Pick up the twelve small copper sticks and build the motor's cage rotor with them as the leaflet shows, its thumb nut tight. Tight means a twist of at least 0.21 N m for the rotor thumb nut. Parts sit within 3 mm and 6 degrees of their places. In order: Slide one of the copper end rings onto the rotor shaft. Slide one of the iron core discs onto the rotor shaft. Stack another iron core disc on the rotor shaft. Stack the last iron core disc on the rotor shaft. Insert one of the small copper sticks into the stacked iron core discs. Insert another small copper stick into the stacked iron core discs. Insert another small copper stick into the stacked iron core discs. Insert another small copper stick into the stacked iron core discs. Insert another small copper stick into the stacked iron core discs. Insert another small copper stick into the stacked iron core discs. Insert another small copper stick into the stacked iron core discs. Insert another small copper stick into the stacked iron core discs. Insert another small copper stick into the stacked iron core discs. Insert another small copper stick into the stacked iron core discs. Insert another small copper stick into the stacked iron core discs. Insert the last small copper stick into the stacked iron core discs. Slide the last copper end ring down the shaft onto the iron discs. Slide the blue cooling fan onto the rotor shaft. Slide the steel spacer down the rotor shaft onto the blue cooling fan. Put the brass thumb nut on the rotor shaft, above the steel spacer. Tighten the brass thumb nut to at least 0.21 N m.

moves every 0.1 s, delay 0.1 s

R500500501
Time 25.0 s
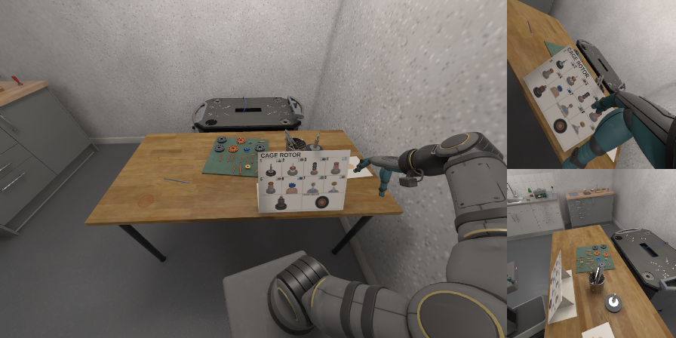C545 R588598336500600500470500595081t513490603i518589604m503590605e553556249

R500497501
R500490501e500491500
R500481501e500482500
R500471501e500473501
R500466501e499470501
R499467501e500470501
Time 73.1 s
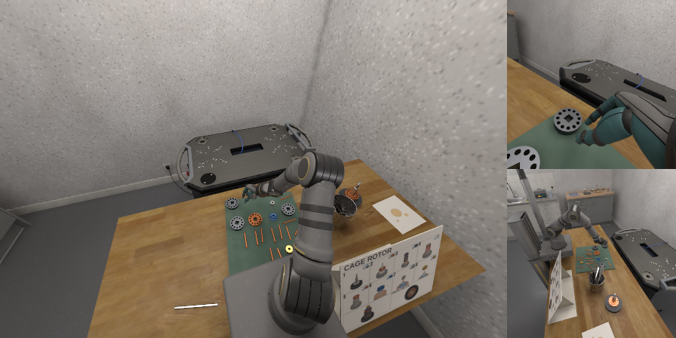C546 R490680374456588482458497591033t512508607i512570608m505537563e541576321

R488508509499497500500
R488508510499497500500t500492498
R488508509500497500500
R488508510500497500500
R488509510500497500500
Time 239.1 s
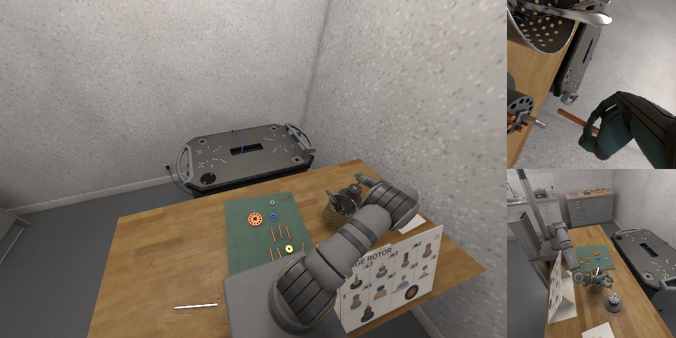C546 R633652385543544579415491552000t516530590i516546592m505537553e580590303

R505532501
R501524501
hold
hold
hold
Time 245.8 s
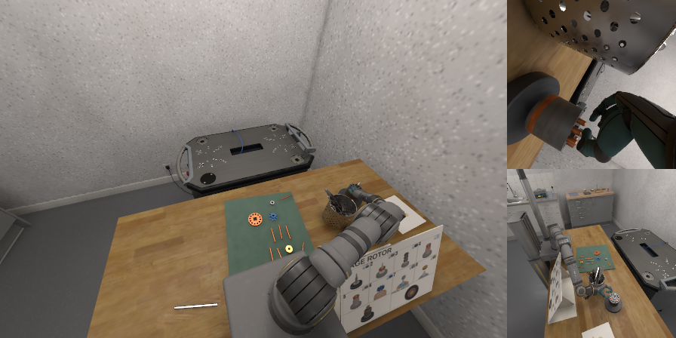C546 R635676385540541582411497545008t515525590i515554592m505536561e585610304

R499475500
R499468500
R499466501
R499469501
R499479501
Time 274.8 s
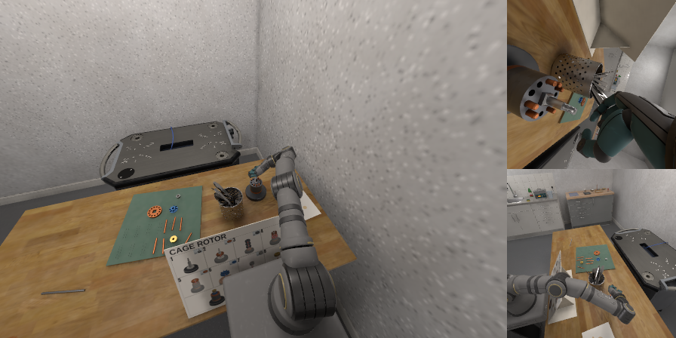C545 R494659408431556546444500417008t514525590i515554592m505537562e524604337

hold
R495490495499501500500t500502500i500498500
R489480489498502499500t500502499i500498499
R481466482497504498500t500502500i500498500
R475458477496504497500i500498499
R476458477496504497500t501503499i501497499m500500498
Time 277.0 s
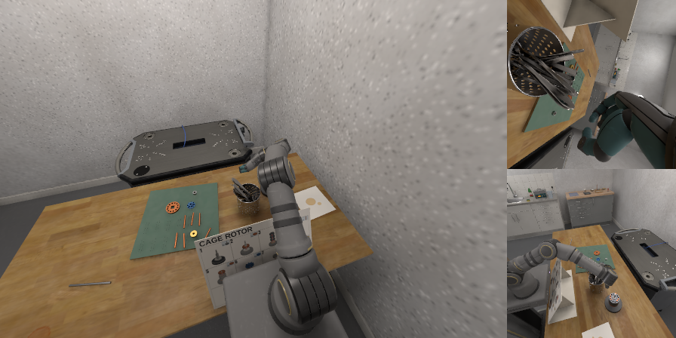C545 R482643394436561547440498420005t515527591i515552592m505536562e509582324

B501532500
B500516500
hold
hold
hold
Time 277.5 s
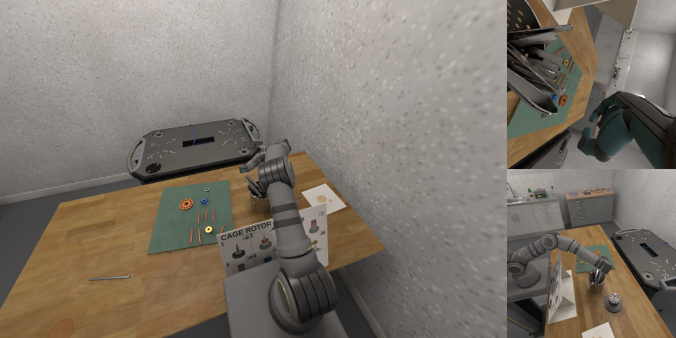C545 R489645397436561547439498421005t515527591i515552592m505536562e518584328

hold
hold
hold
R494501498500504502500
R488501496500508504500
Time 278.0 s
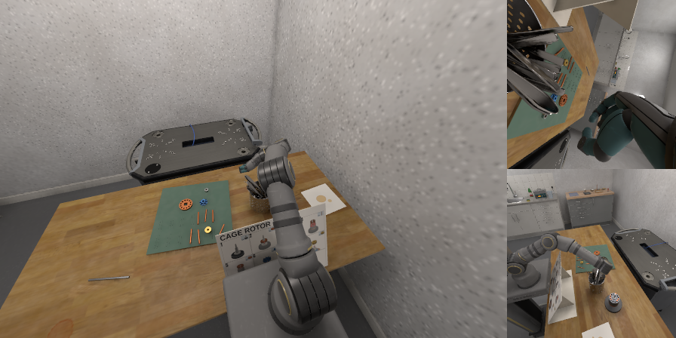C545 R487645397436561547439497421005t515527591i515552592m505536562e516583327

R479502494499514507500
R475502493499518509500
R473502492498521510500
R475502491497523510500
R479501491496524510500
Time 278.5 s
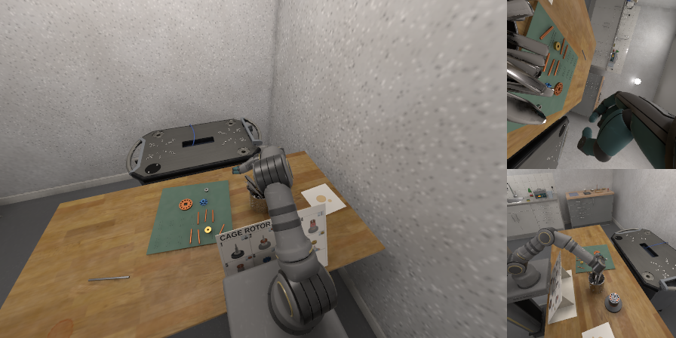C545 R478646395442555560424489436005t515527591i515552592m505536562e513577322

R482500492495525510500
R486499493494525509500
R489498494493525509500
R493498495492525508500
R495498495491524508500
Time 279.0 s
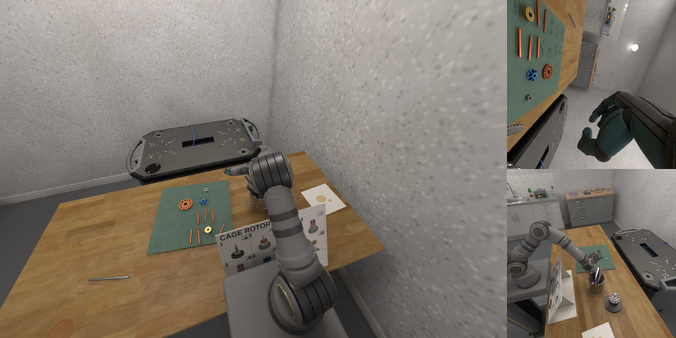C545 R473645393457554573410475465005t515527591i515552592m505536562e511569315

R496499496490524508500
R496499496489524509500
R496501496489523510500
R497502496488523510500
R497503497487522510500
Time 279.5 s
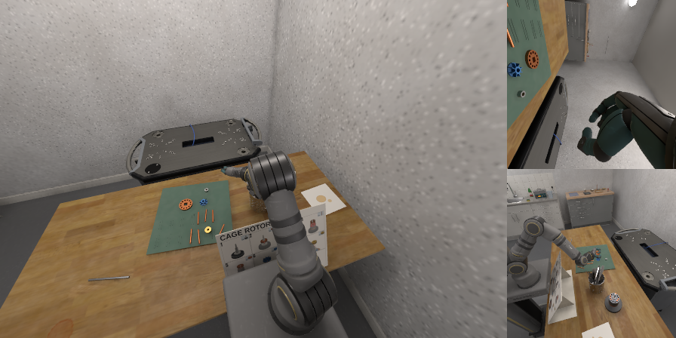C545 R472645392473560576408461498005t515527591i515552592m505536562e510565310

R497504497486522510500
R497505498486521511500
R497507498486520511500
R497507498486520512500
R497507499486520512500
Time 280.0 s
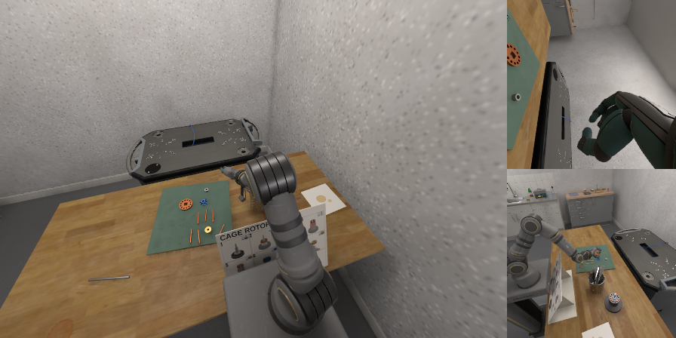C545 R471648391484570569418452531005t515527591i515552592m505536562e509563307

R495507499486520513500
R494507499486519513500
R493507499486519514500
R492506500487519514500
R491506500487519515500
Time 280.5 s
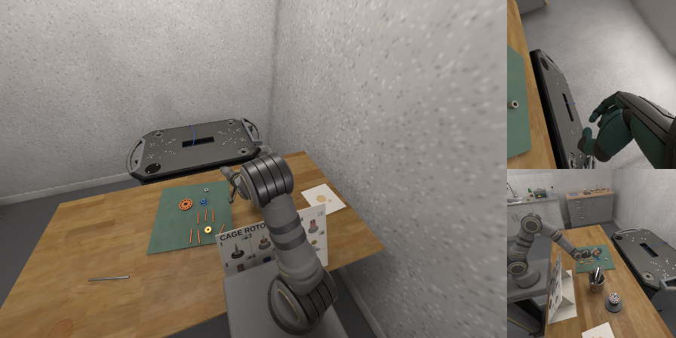C545 R469651390488580559438447559005t515527591i515552592m505536562e507563305

R490505500488519515500
R489505500488519516500
R489505499489520516500
R489505497490520516500
R489504495491521515500
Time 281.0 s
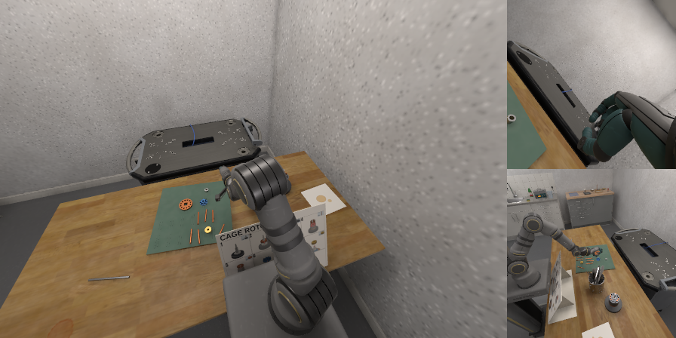C545 R465653389484585550467448579005t515527591i515552592m505536562e503564304

R489504493492521515500
R490502491492522514500
R490502489493523514500
R491501487494523513500
R491502485495524512500
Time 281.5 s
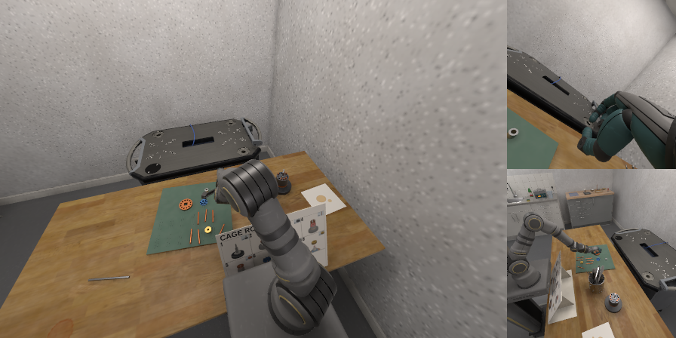C545 R460654386481587546501454589005t515527591i515552592m505536562e498565301

R491502484496525511500
R491504482496525510500
R491506481497526510500
R490509481497526509500
R489512480498526508500
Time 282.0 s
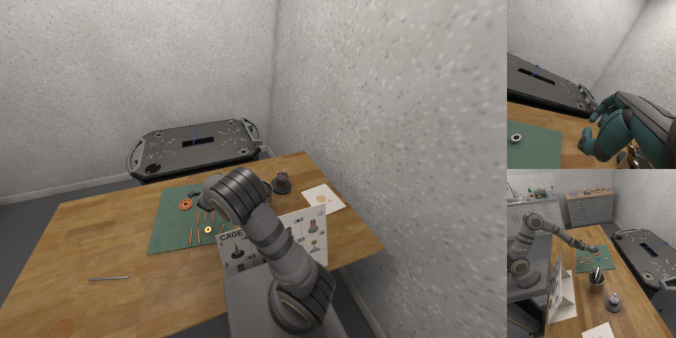C545 R457656379484586548535460585005t515527591i515552592m505536562e493567298

R487516479498527506500
R484521475498527506500e474525499
R479528469498527506500
R474534463498526506500
R469539455498524507500
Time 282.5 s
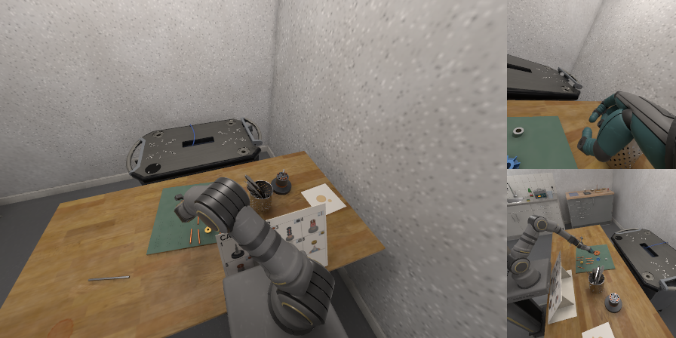C545 R450664370494587550565466568005t515527591i515552592m505536562e483576298

R467541450498523508500
R466540444497523510500
R468538440497523511500
R471535438496523512500
R473533437496523512500
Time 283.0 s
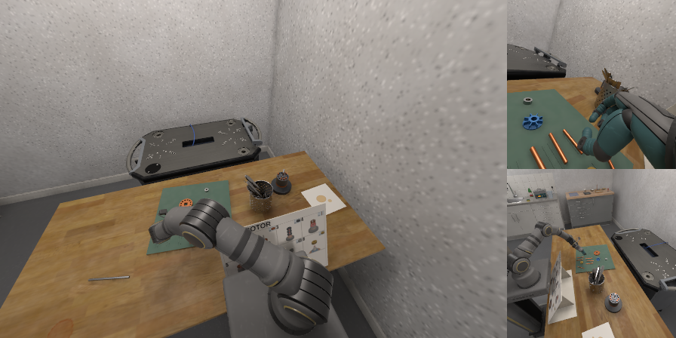C545 R438679349498588548586478545005t515527591i515552592m505536562e473592295

R476530439496523512500
R478527443496522511500
R482523451496518510500
R486518461497515508500
R491511475498509506500
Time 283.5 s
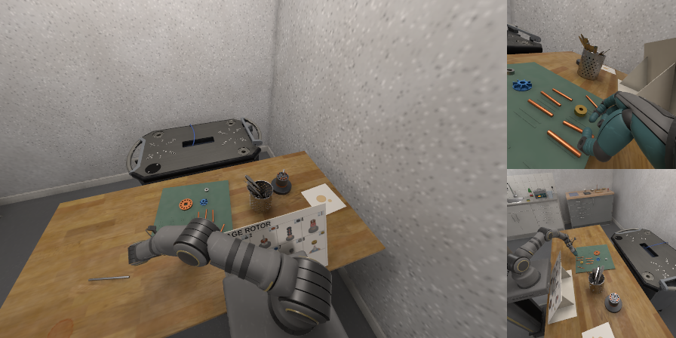C545 R430689328498589545597492521005t515527591i515552592m505536562e468604291

hold
hold
hold
hold
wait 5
R500505509
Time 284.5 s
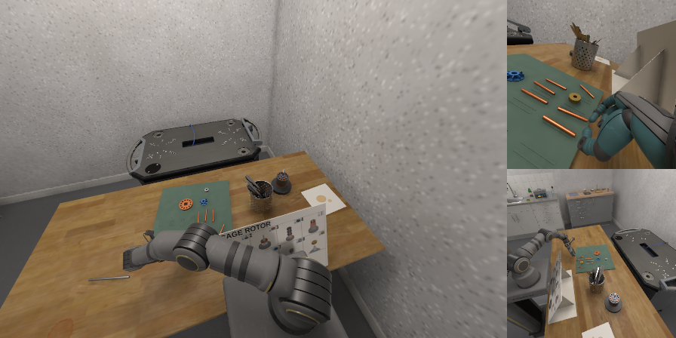C545 R428690325497590544598495517005t515527591i515552592m505536562e468606290

R499512516
R498521520
R498526517
R499526512
R500522507
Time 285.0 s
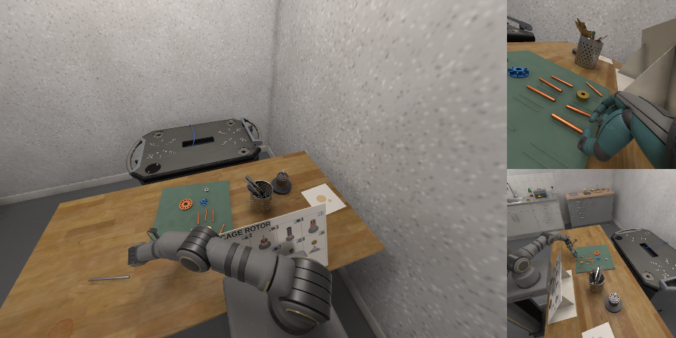C545 R427697330497590544598495517005t515527591i515552592m505536562e468615291

R501515503500499500500
hold
hold
hold
hold
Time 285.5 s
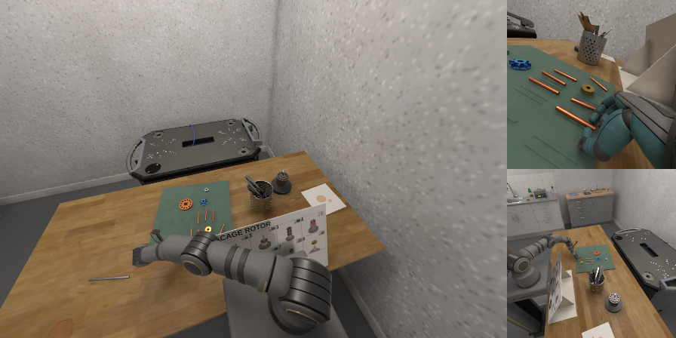C545 R427701331497590544598495518005t515527591i515552592m505536562e468619291

Rt500503500i500497500
R501500500t500505500i500495500
Rt500505500
Rt500504500i501495500
Rt500503500i500500499
Rt500501500i500500499
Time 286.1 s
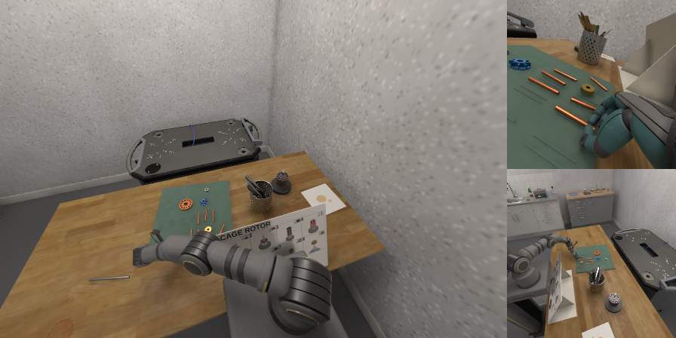C545 R427701331497590544598495518000t515532591i515548593m505536562e468619291

R501501498t500501498i500497498
R501501496t500502497i501494497m500500498
R502501493t500503497i501493497m500500497
R502502490
R502504491m500500497
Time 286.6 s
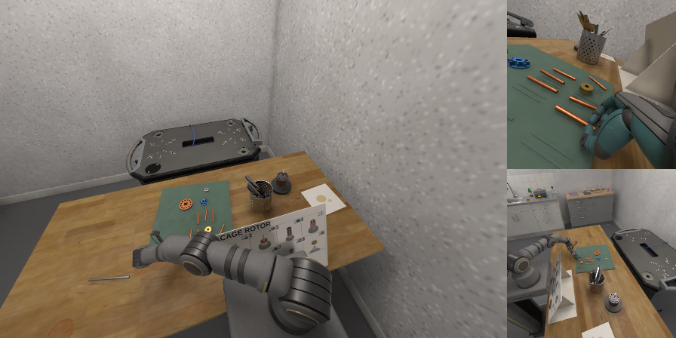C545 R428702329497590544598495518000t515531590i515547592m505537560e468618290

R501505493m500500497
R501504496
R501501497m500500497
R501500498
R501498498
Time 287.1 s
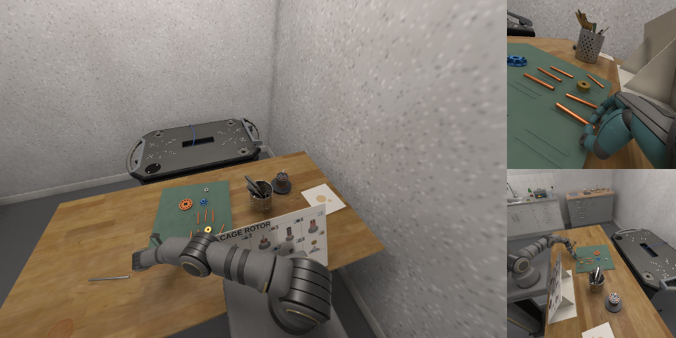C545 R428702327497590544598495518000t516531589i516547591m506537555e467618290

R501495499m500500498
R501492500
R501487501
R501483501e499483499
R500478501t501505498m500501499
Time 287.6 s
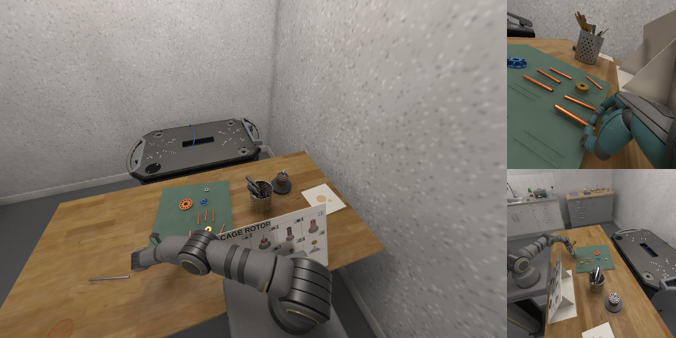C545 R428699327497590544598495518000t515531590i516546591m506537554e468614290

R501477500
R501482500
hold
hold
hold
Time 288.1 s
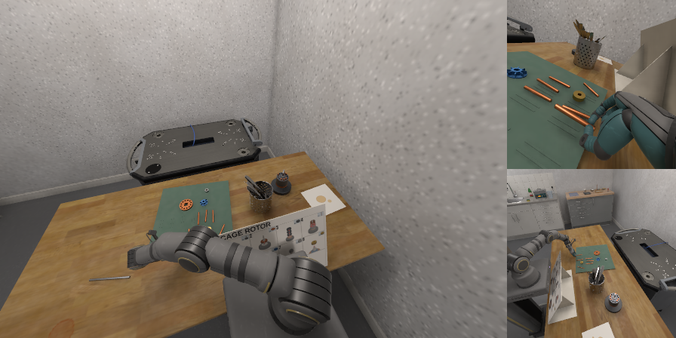C545 R428694327497590544598495518000t515531590i516546592m506538553e468610290

hold
R502488503500499499500
R505477507499497498500
R513469516498493493500
R522468524497488489500
R528469532497485485500
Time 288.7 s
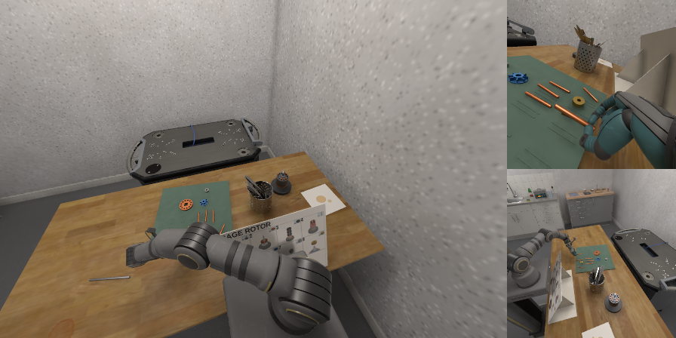C545 R430688329498590543597492522000t515531590i516546592m506538553e469602292

R531470536497482483500
R533471538497481481500
R533472538497481481500e514472507
R534472538497481481500e515472505
R534472538496481481500
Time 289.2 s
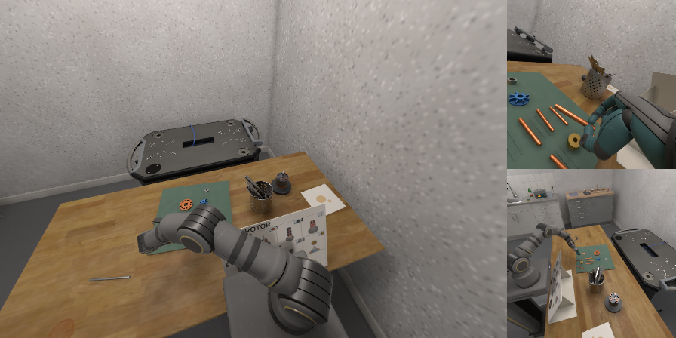C545 R442678343509591540585473544000t515531590i516546592m506538553e474590296

R534471538496481481500
R534472538496481481500
R533472538497481481500
R533472538497480481500
R534472538497480481500
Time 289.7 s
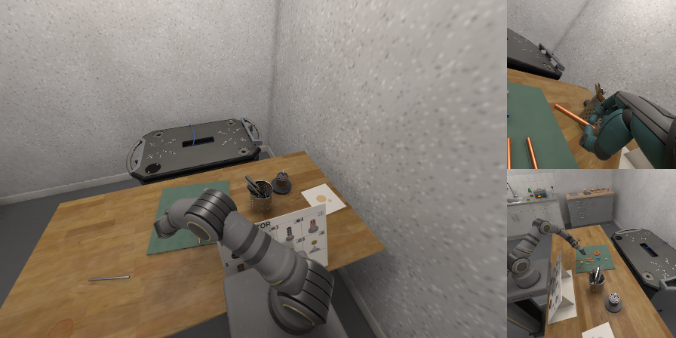C545 R454666357521590539563457565000t515531590i516546592m506538553e481579298

R534472537496480481500
R534473537496481481500
R534473537496481482500
R534473537496481482500
R534473537496481482500
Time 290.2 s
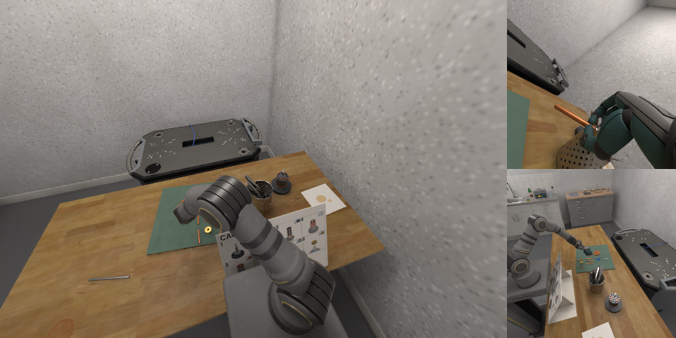C545 R467656371533585542532449580000t515531590i516546592m506538553e490570299

R534473537497480482500
R534474537497480481500
R534476535498480482500
R534477534498480482500
R534479533499480483500
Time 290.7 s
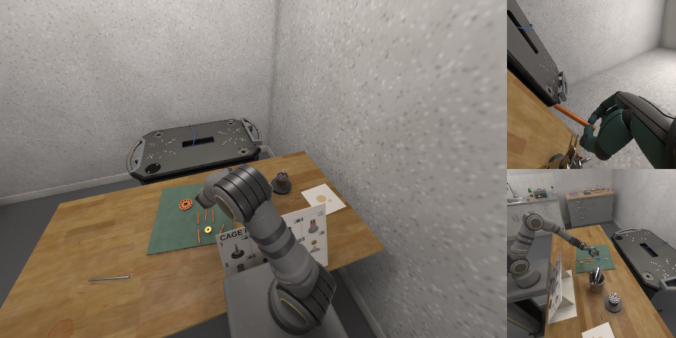C545 R479646385541578548498448586000t515531590i516546592m506538553e499564299

R533481531499479483500
R533484529500478483500
R533487527500478484500
R533489526501478484500
R533491524501478485500
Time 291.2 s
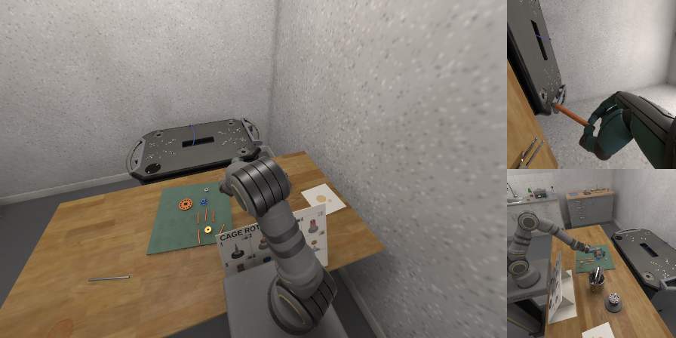C545 R492639397542568559463453580000t515531590i516546592m506538553e506560300

R533495522502477485500
R532497520502477486500
R531499519503476487500
R531501517503476488500
R531504515504475488500
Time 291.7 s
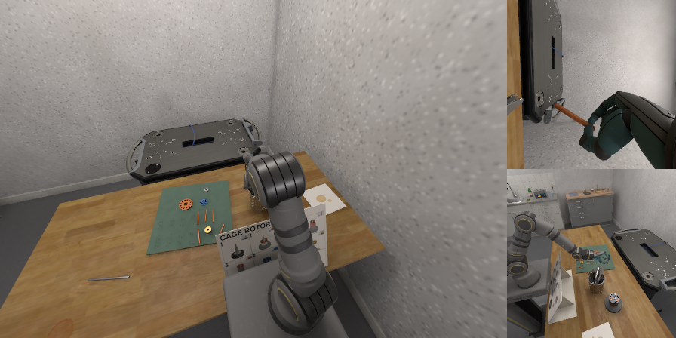C545 R503637406535559573434461564000t515531590i516546591m506538553e514559304

R530507514504475489500
R529510512505474489500
R528511511505474490500
R528512510505474490500
R529513509505474491500
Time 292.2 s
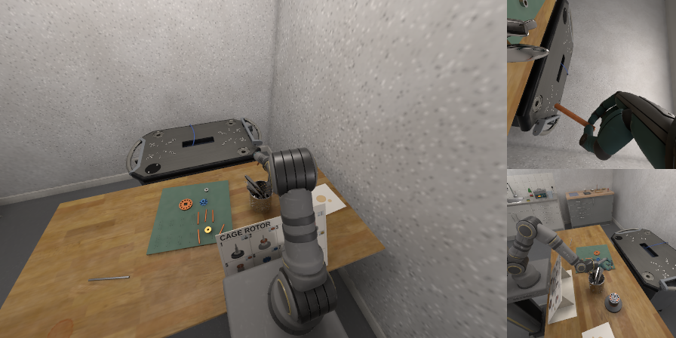C545 R514639411518550585412469536000t515531590i516546591m506538553e522564313

R529513509505475491500
R529513509505475491500
R529513510505475491500
R529512510505474491500
R529512510505474491500i500496498
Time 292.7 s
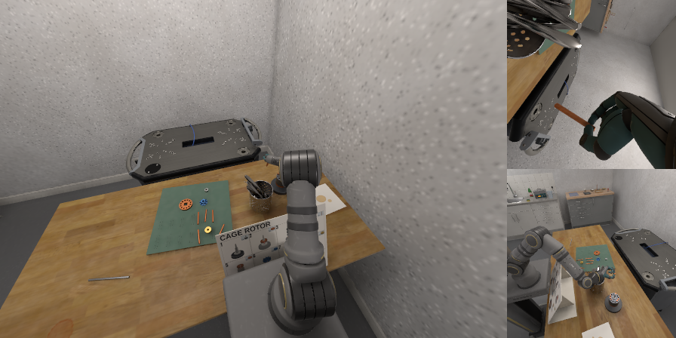C545 R524643415494543590402479504000t515531590i516546591m506538553e530574323

R529512510505475490500
R529512510505475490500
R529514510505476491500
R526520509504478492500
R521528507504482493500
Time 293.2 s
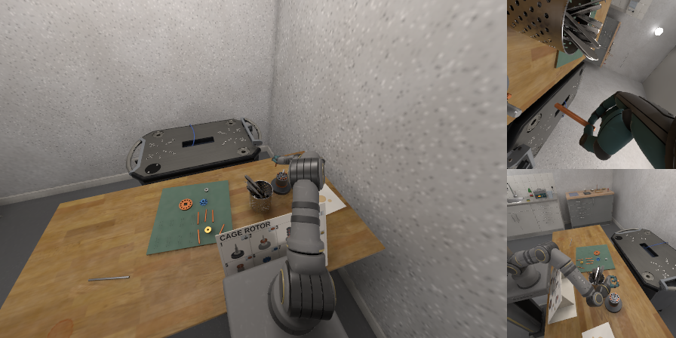C545 R534648419470539587405492471000t515531590i516546591m506538553e540590331

R514533505503488495500
R507533502502493498500
R503524501
hold
hold
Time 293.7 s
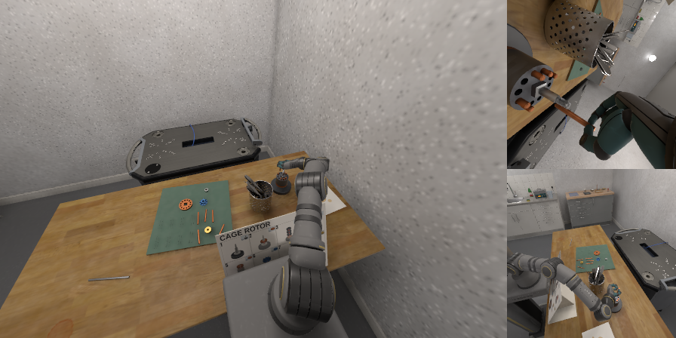C545 R538659421460538583410497457000t515531590i516546592m506538553e545604333

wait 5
R499500500
hold
hold
R499500502
R500502504
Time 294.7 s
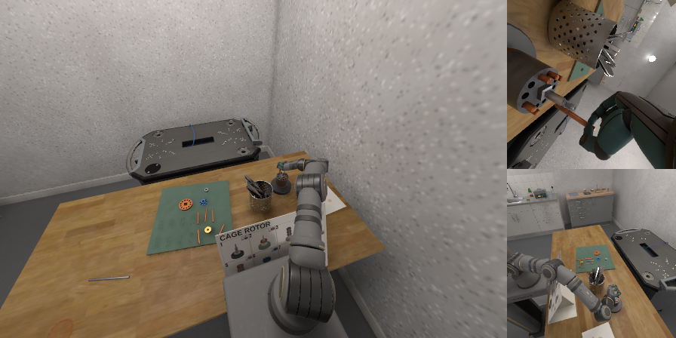C545 R538660421460538583410497457000t515531590i516546592m506538553e545605333

R500503504
R500505503
R500508501
R500510500
R500510500
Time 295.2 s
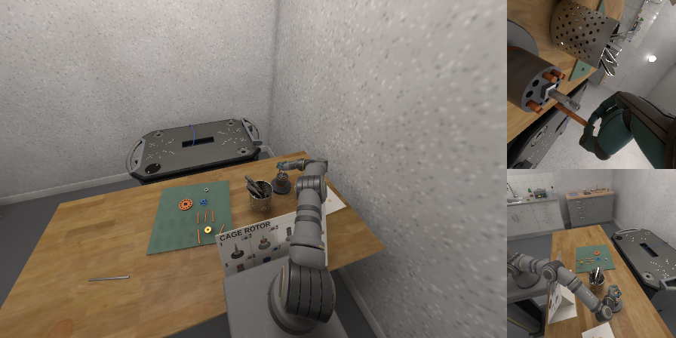C545 R538662422460538583410497457000t515531590i515546592m506538553e546608334

R500509500
hold
hold
hold
hold
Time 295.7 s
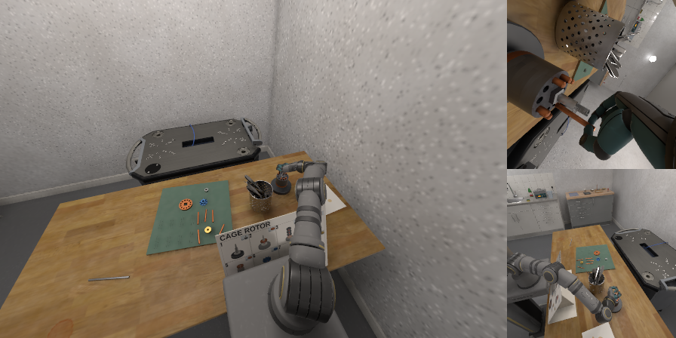C545 R538664422460538583410497458000t515531590i515546592m506538553e547610334

hold
R501499501
hold
R501500501
hold
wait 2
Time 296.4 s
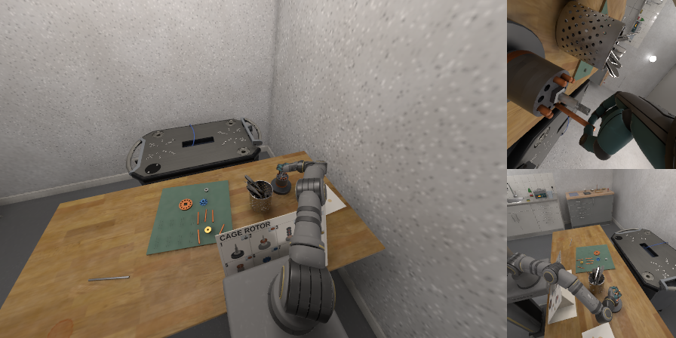C545 R538665422460538583410497457000t515531590i515546592m506538553e547610334

R500500499
R500501499
R500502499
hold
R500503500
R500503500
hold
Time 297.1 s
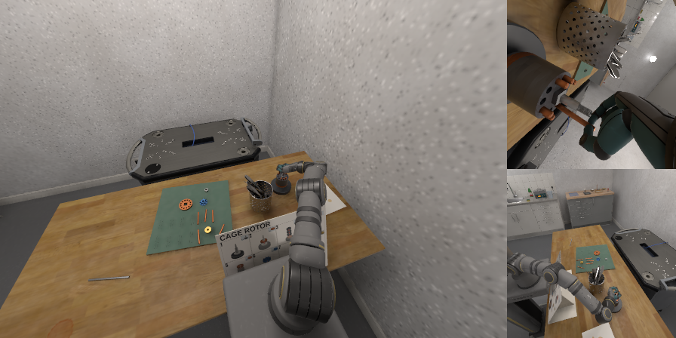C545 R538665422460538583410497457000t515531590i515546592m506538553e547611334

hold
hold
hold
R500501499501500499500
R499502498502500499500
R499502498504500499500
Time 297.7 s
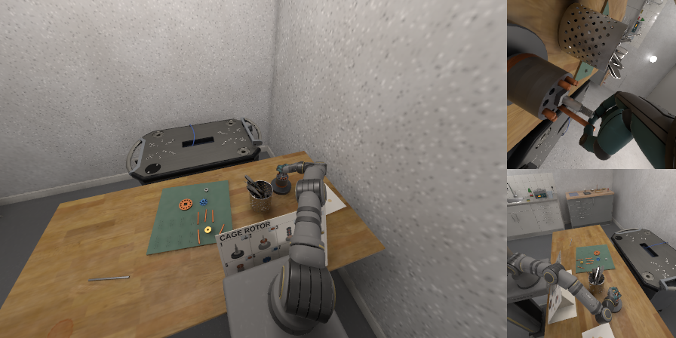C545 R538666422460538583409498458000t515531590i515546592m506538553e547611334

R499503497504500499500
R499506498504500499500
R500509498
R500508499
R500505499
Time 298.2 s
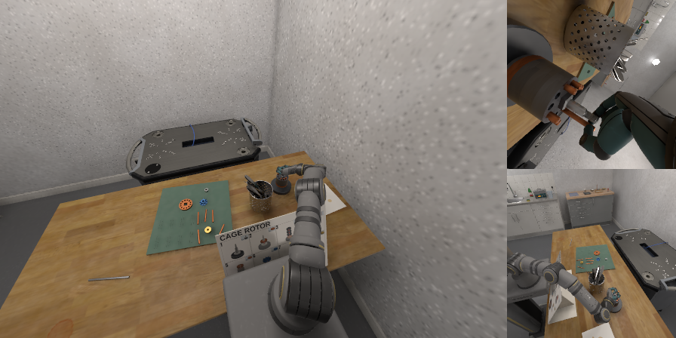C545 R538669421460535585409501458000t515531590i515546592m506538553e547611334

hold
hold
hold
Rt501504498i501497499
Rt500501499i500499499
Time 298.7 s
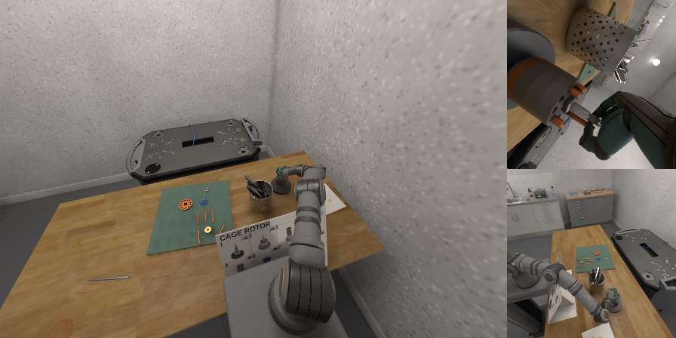C545 R538669421460534585409501458000t515531590i516546592m506538553e547611334

Rt500499500i500501500
Rt500498500
R500500500t500498500i500502500
Rt500496500i499505500m500500501
Rt500496500i499507500m500499505
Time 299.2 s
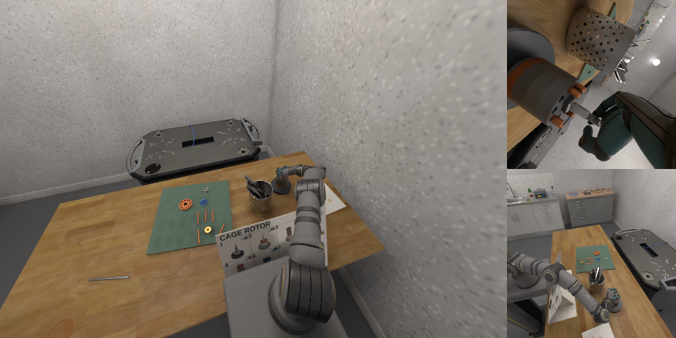C545 R538669421460535585409501458002t515529590i515549592m506538553e547611334

Rm500498506
Rm500499506
Rm500500505
R500498500
R500492500
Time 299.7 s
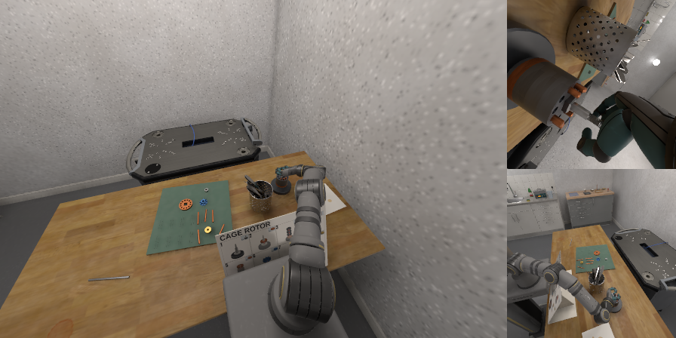C545 R538669421460535585409501458007t515526590i515554592m506536561e547611334

R500485500m500500501
R500479500
R499478500
R499482500
hold
